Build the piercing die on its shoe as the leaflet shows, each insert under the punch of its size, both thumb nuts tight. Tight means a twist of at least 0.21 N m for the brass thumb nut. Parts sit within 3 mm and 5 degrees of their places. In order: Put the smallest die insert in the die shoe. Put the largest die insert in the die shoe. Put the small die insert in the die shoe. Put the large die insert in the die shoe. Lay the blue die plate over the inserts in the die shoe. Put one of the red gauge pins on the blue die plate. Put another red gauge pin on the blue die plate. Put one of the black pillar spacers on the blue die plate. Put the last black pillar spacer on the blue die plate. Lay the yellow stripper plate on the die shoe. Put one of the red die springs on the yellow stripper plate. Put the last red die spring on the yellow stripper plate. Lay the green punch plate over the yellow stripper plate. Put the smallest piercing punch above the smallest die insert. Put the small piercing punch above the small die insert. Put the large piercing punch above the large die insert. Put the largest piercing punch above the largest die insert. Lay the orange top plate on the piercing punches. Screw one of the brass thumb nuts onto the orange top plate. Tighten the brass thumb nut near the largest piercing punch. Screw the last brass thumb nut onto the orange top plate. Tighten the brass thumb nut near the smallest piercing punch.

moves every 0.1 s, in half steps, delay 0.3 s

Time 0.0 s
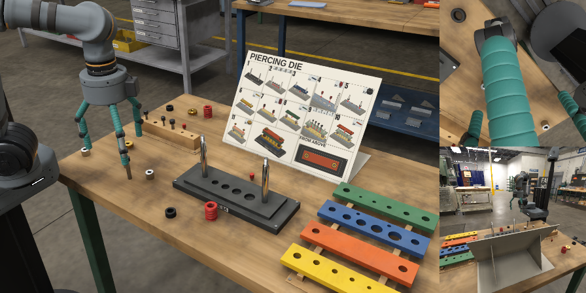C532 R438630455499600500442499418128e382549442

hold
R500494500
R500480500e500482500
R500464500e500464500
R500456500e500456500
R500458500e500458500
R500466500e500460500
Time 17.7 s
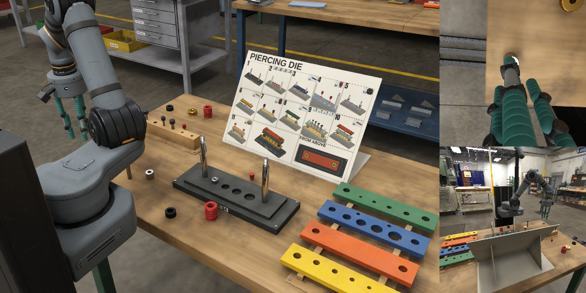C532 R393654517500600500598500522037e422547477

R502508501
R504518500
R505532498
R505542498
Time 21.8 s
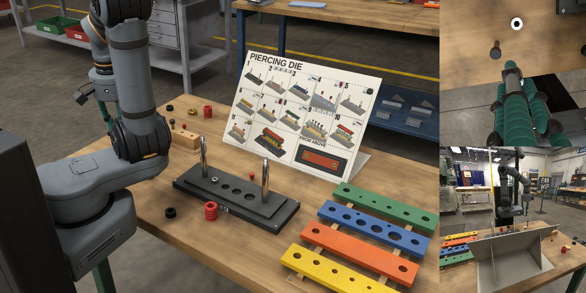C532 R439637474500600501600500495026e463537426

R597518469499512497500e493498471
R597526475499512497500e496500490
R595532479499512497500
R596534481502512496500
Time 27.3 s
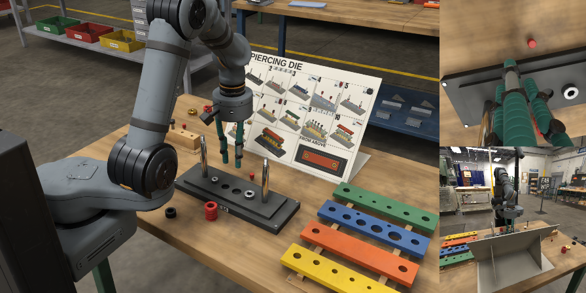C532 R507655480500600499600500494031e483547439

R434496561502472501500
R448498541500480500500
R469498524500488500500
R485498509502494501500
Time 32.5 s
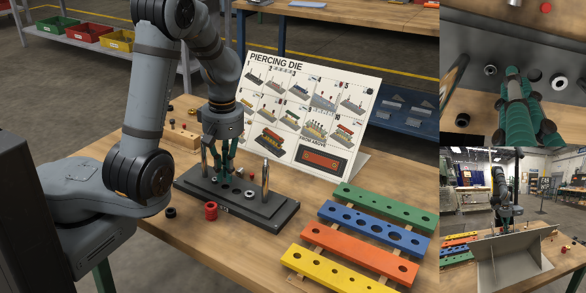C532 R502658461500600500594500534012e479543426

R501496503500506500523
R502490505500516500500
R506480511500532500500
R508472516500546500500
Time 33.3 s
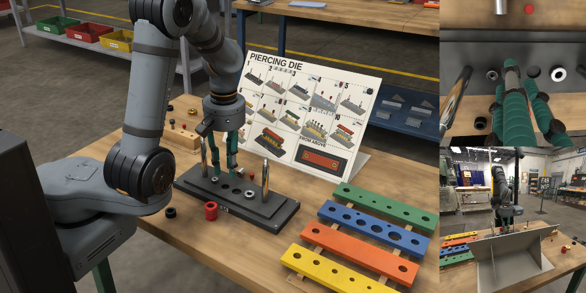C532 R503653464500600500600500507035e478542426

R512480522500564500500
R512486522500564500500
R511490522500564500500
R511494522500562500500
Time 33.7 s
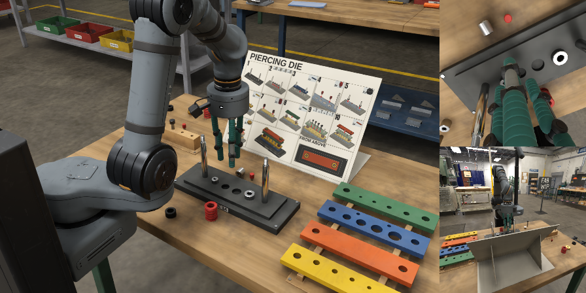C532 R506647469500600500592500461035e478541427

R512498522503562499500
R512502522503564499500
R512506522500564500500
R512508524500564500500
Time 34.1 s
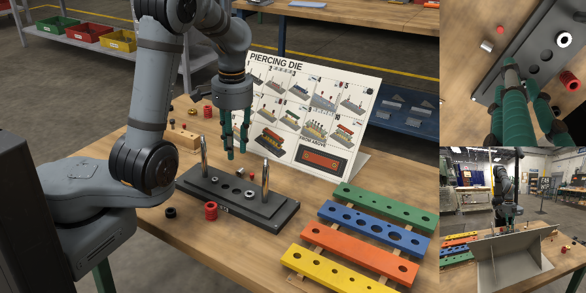C532 R508645474500600499563500423035e480542431

R512512524500564500500e513512521
R511516522500564500500
R513520521502564501500
R512524522503562499500
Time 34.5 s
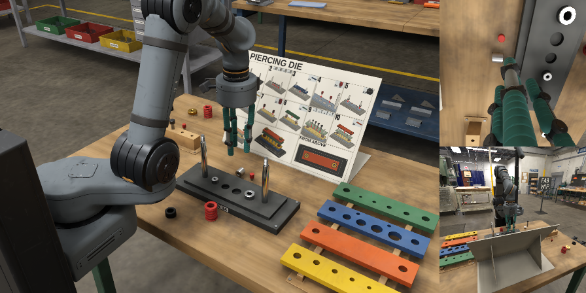C532 R511646479500600500520500402035e482543436

R511524522501558498500
R508522518500550500500
R507516514500536500500
R505512509501522498500
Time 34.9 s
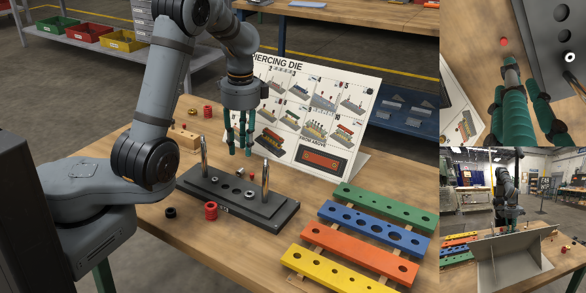C532 R514651484500600500473500404035e485546441

R503506503503510499500
hold
hold
hold
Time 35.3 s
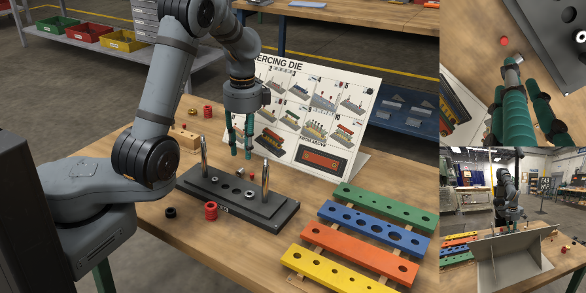C532 R515655486500600499450499413035e487548446

R500508500500504500500
R500516500500508500500
R497528501500512500500
R497538501500514500500
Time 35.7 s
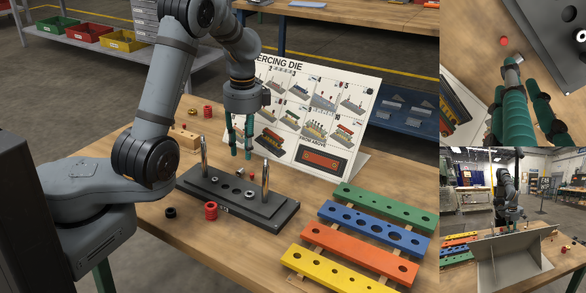C532 R515655486500600500450500414035e487548445

R499536502500510500500
R499530502500506500500
R500528500
R500528500
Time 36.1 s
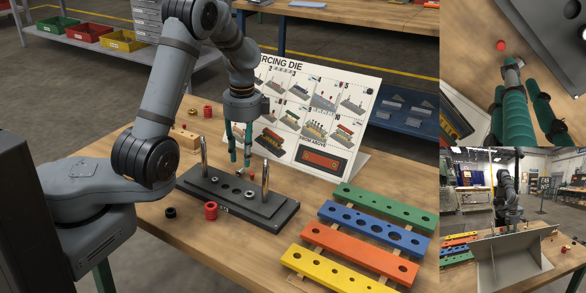C532 R515661486500600500442500418035e489550448

R500524500
R500520500
hold
R500504500
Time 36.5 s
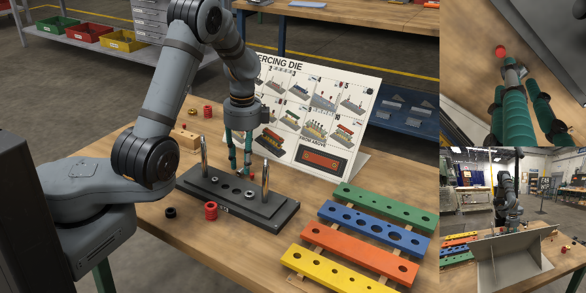C532 R515668486500600500441500419035e491553451

hold
R500500500500500500487
hold
hold
hold
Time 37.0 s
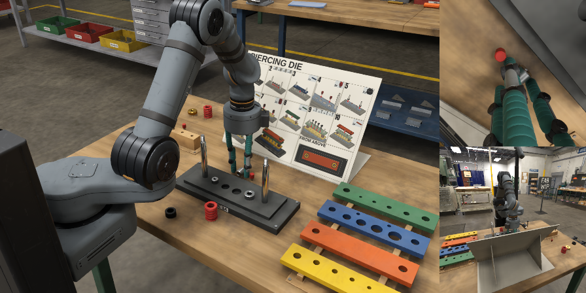C532 R515670486500600500441500419035e491554452

hold
hold
hold
R500500500500500500507
hold
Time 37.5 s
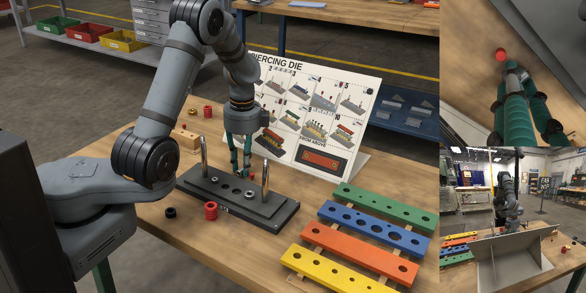C532 R515670486500600500441500419026e491554452

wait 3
R500488500
R500476500
R497474501503494503500
R497478503508486508500
R495482507513480510500
R494486508516476513500
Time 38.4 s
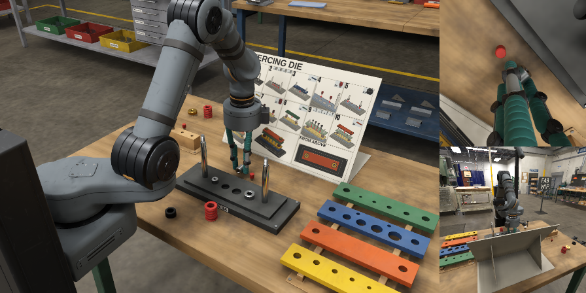C532 R514666486500600500441500419026e491553451

R494490508518474514500
R494492510521472513500
R494494510521472513500
R492496508521472511500
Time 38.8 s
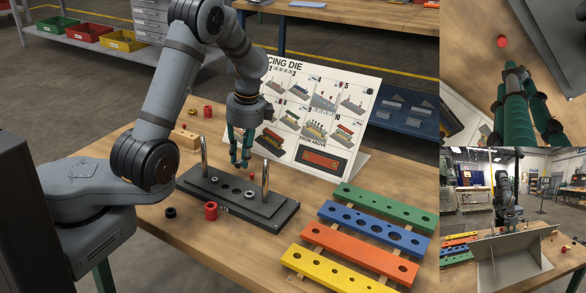C532 R513663488491599509455504411026e492552446

R494498508524474510500
R494498510524474510500
R492498508524474510500
R494498510525474508500
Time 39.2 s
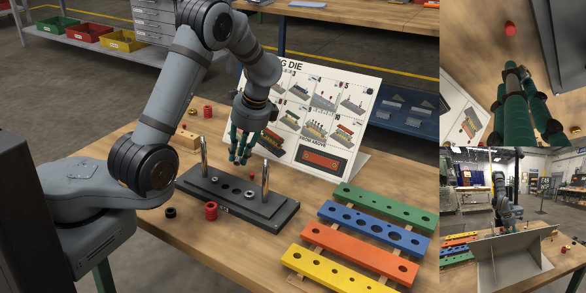C532 R512662490479595522473516405026e496553441

R494498508526474506500
R494498508528476505500
R494498508528476505500
R492498508528476505500
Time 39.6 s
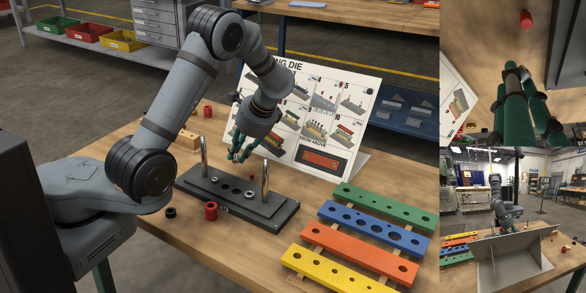C532 R510661492468589533490532406026e501557438

R494498510529478503500e522534483
R494498510529478503500
R492498508530478501500
R494498508532480502500
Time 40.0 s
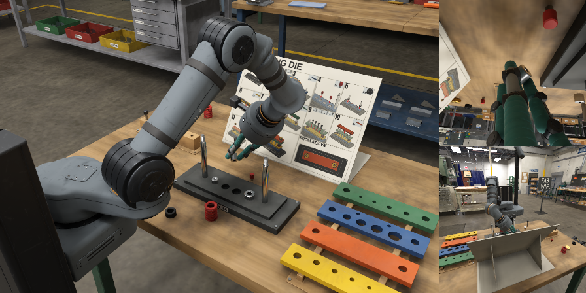C532 R509661494458579544505551414026e506562435

R494500508532482502500
R494500508532482500500
R492500508532482500500
R492502508532484500500
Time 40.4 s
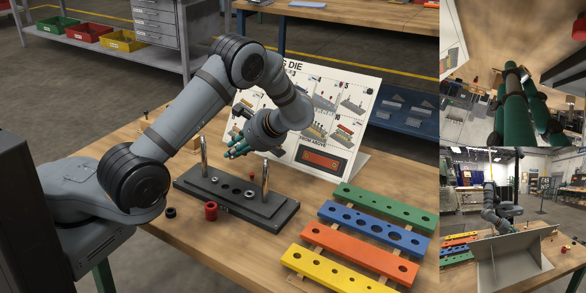C532 R507661497449567554516569429026e510569432

R494506508533486499500
R495508507531486498500
R495510507527488498500
R496514505522492498500
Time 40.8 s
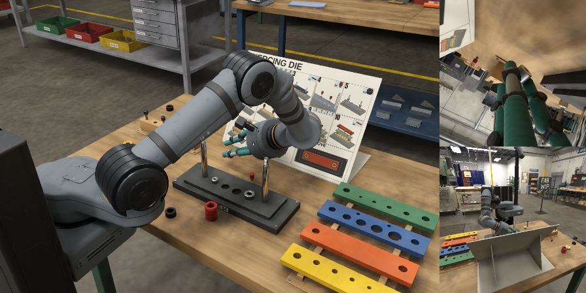C532 R506661498441553561524584451026e515577431

R497520503513496499500
R500520500
R500512500502500501500
hold
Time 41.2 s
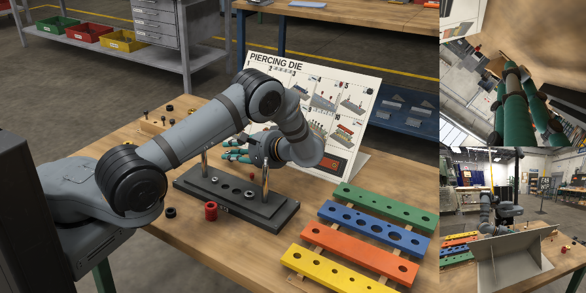C532 R505664500437542566528591469026e519586431

hold
hold
hold
R499506502
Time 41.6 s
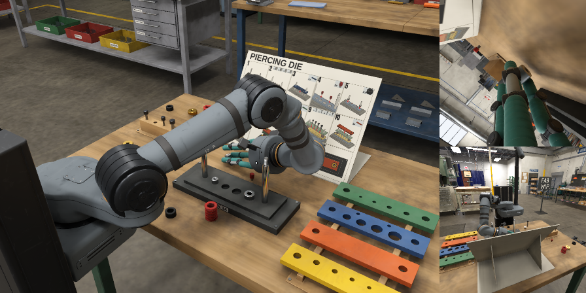C532 R505666500437540566528591471026e520590431

R500510500
R503508499
R503504497
R503504497
R504504495498500499500
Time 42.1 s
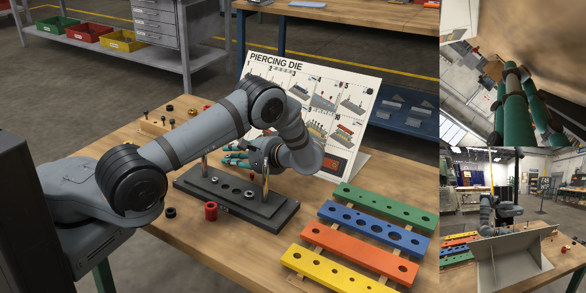C532 R505667500437540566528591471026e521590432

R503506497
R502506496
R501506498
R500506500
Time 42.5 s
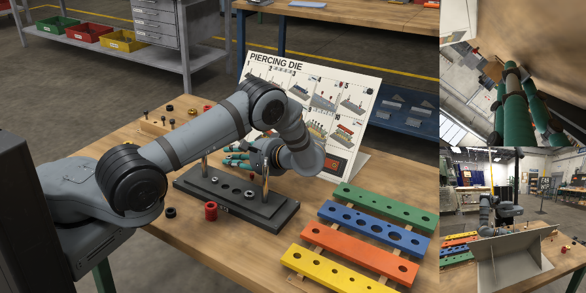C532 R506667499437540566528591471026e521591431

R500506500
hold
hold
R500500500500500500500
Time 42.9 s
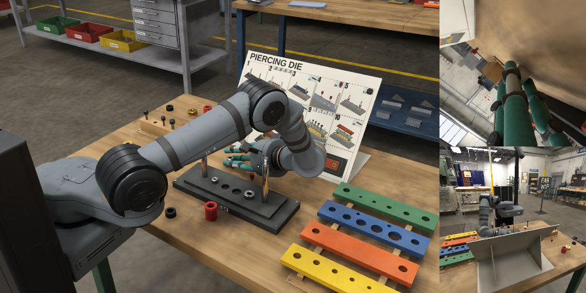C532 R506668499437540566528591471025e521592431

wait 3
R500500500500500500515
R500500500500500500513
hold
hold
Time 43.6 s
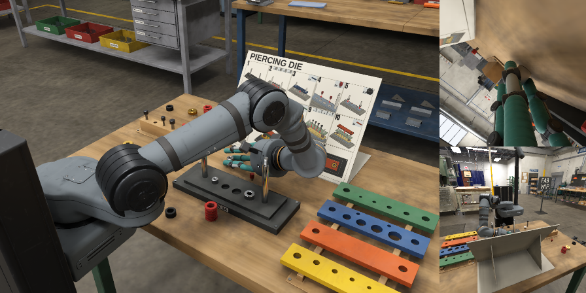C532 R506668499437540566528592471025e521592431

R500502500
hold
hold
hold
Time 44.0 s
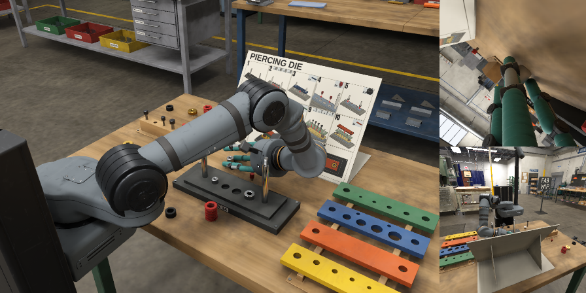C532 R506668499437540566528592471038e521591431

R507498494
R512494488498500499500
R517488481
R519482480
R518482482
R514484486
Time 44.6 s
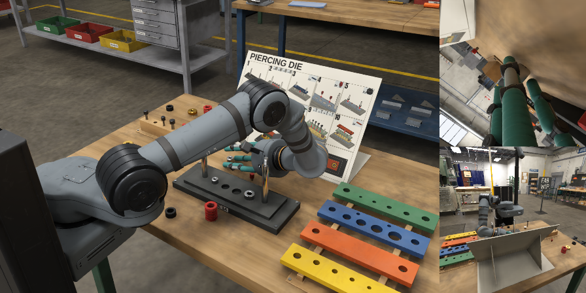C532 R507667498437541566528591470039e522591430

hold
R501498498
R500500500
hold
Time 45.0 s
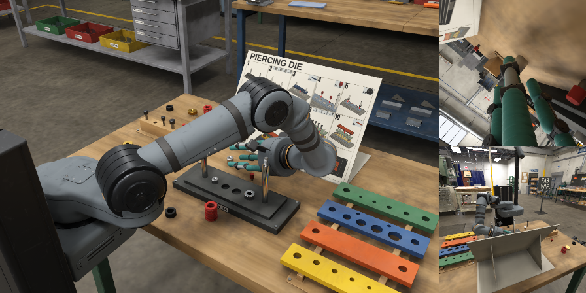C532 R511664494437541566528591470039e523589427

R500500500501500498492
R499500502497500497500
R497498501492500494500
R496494505486500488500
R495492507482500482500
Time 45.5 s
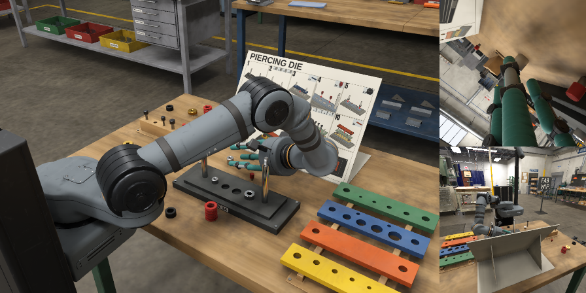C532 R511663493437541566528591470038e523589426

R492490508477500477500
R492490508473500476500
R492490508471502475500
R492490508471502475500
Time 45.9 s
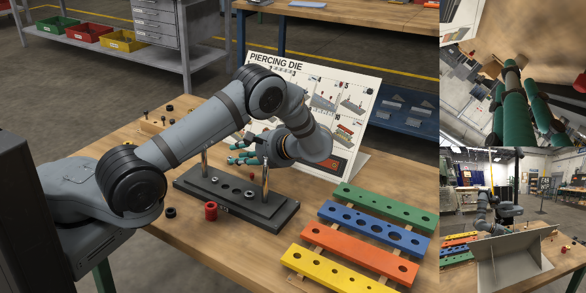C532 R510662494441552562536585462031e519581428

R492490508471500475500
R492490508471500475500
R492490508471502475500
R493490506471502475500
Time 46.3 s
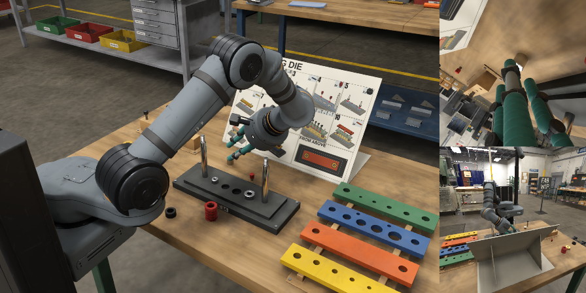C532 R509660496453574549549568446031e508567432

R493490506472502473500
R493490506472500473500
R492488508473500476500
R493488506473502476500
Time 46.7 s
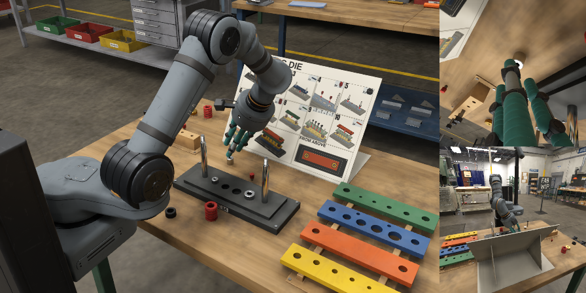C532 R507658497469590532560544433031e498557438

R494490504473502476500
R494492504476502479500
R497494503483502484500
R499496502489502489500
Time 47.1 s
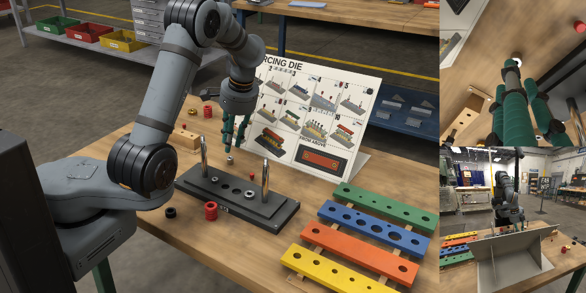C532 R506655498487598514565519427031e489552445

R500498500493500495500
hold
hold
R500508500
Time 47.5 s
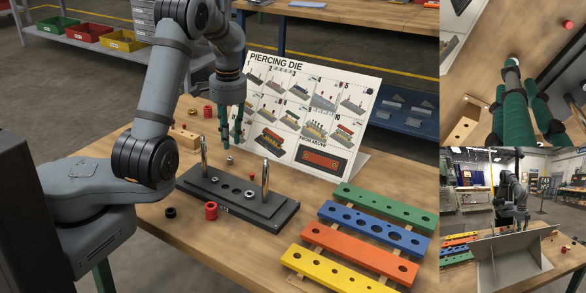C532 R506654499500600501566501425031e484551452

R501520498
R501534498e507520503
R501544498e510524508
R501544498
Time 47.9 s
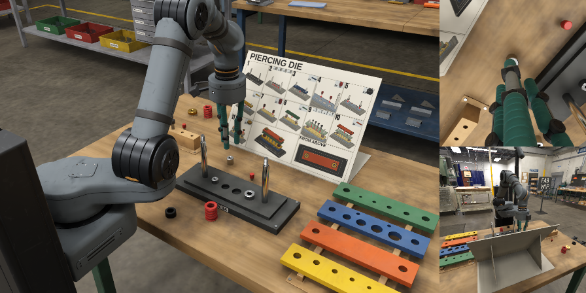C532 R506654499500600500566500425031e484552453

R500538500
R500530500
R501522498
hold
